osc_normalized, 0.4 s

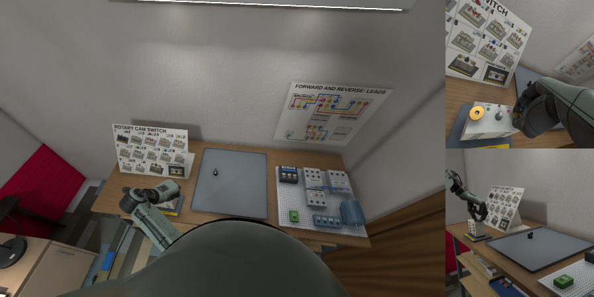R 398 337 108, 0 0 -100, 91 -42 0, 6, tips 19 45 147, 30 70 149, 8 70 148, -13 51 67. Base. Camera 102 16 952, 60 13 -79, 21 -98 0

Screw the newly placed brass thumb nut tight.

[0.001, 0.002, 0.000, 0.002, -0.001, -0.108, 1.00, 0.000, 0.000, 0.000, 0.000, 0.000, 0.000, 0.000, 0.000, 0.000, 0.000, 0.000, 0.000, 0.000, 0.000, 0.000]
